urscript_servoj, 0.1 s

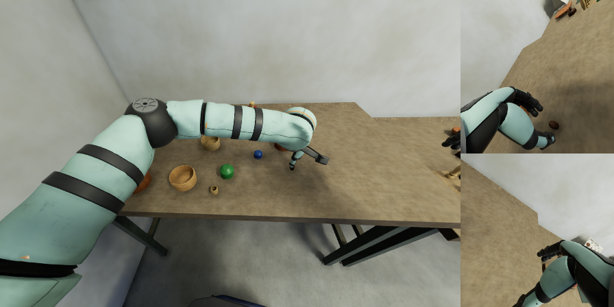R joints 121 104 -89 124 -128 95 -140, 478 -357 198, 0 1 -100, 93 -38 0, 81, tips 13 -10 103, 18 89 104, 3 89 105. L joints 109 26 -86 82 86 -71 84, 572 -104 50, -1 1 -100, -91 42 1, 37, tips 13 -14 105, 20 -64 105, 5 -64 105. Torso joints 172. Base. Head 12 32. Camera 196 15 430, 69 18 -70, 20 -98 -5
servoj([2.1098, 1.8233, -1.5492, 2.1629, -2.2332, 1.6579, -2.4465]) # right
rq_move(0) # right
set_thumb([0.013, -0.010, 0.103]) # right
set_index([0.018, 0.089, 0.104]) # right
set_middle([0.003, 0.089, 0.105]) # right
servoj([1.9072, 0.4467, -1.5016, 1.4294, 1.5072, -1.2414, 1.4712]) # left
rq_move(137) # left
set_thumb([0.013, -0.014, 0.105]) # left
set_index([0.020, -0.064, 0.105]) # left
set_middle([0.005, -0.064, 0.105]) # left
set_torso([0.172])
set_base([0.000, 0.000, 0.0000])
set_head([0.2105, 0.5629])

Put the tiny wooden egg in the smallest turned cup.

servoj([2.1140, 1.8230, -1.5465, 2.1628, -2.2343, 1.6673, -2.4520]) # right
servoj([1.9019, 0.4379, -1.5232, 1.4266, 1.4758, -1.2118, 1.4836]) # left
rq_move(139) # left
set_thumb([0.013, -0.015, 0.105]) # left
set_middle([0.005, -0.063, 0.105]) # left
set_torso([0.171])
set_base([0.000, 0.000, -0.0003])
set_head([0.2120, 0.5639])
